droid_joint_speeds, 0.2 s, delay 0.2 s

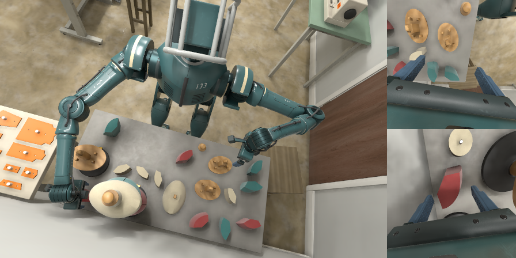R joints 83 31 -95 47 -89 80 -85, 612 -306 826, 0 0 -100, -98 -21 0, 83. L joints 100 85 -80 138 105 -102 -46, 281 309 993, 0 0 -100, -98 19 0, 110. Torso joints 345. Base. Camera 567 34 1835, -37 5 -93, -23 96 15

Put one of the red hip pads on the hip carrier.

[-0.07, -0.05, 0.00, -0.11, 0.00, -0.06, -0.05, 0.25, 0.00, 0.00, 0.00, 0.00, 0.00, 0.00, 0.00, 0.00, 0.000, 0.000, 0.000, 0.00]
